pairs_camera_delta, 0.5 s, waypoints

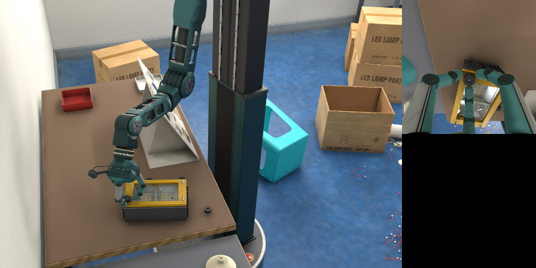R -235 201 1469, 0 81 58, 25 -57 79, 32, tips 0 -24 153, 21 12 153, -22 13 153. Base. Camera 1117, 0 -81 -58

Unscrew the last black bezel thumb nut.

position x=+0 y=+0 z=+1 rotation rx=+0.0 ry=-16.6 rz=-11.8 grip=-25 thumb thumb_x=+0 thumb_y=+4 thumb_z=+0 index index_x=-9 index_y=-5 index_z=+0 middle middle_x=+9 middle_y=-6 middle_z=+0 | base forward=+0 left=+0 turn_left=+0.0
